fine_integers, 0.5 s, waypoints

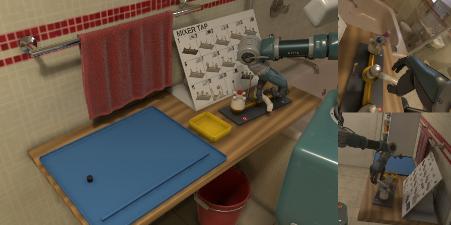R 334 -514 77, 0 0 -100, -73 -68 0, 44, tips 15 17 124, 24 76 125, 6 77 125, -10 40 66, -21 39 59. Base. Camera 49 486 698, 48 -67 -57, -81 -58 1
33403,-51392,7721,28752,-12568,-32,4409,1521,1732,12410,2388,7623,12493,605,7661,12532,-1002,3997,6613,-2107,3878,5936,0,0,0

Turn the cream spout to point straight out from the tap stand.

33115,-51666,7557,29029,-11938,-63,4418,1530,1697,12411,2388,7615,12495,622,7611,12461,-1012,4001,6565,-2072,3879,5888,-5,2,0
